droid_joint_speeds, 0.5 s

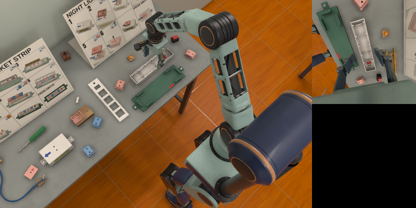R joints 18 41 11 100 -11 40 -91, 528 -85 87, 0 0 -100, 100 -1 0, 76. Torso joints 386. Base. Camera 26 489 1467, 23 -29 -93, -69 -72 6

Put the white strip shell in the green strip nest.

[-0.02, 0.14, -0.03, -0.03, -0.03, -0.11, 0.02, 0.45, 0.000, 0.000, 0.000, 0.000]
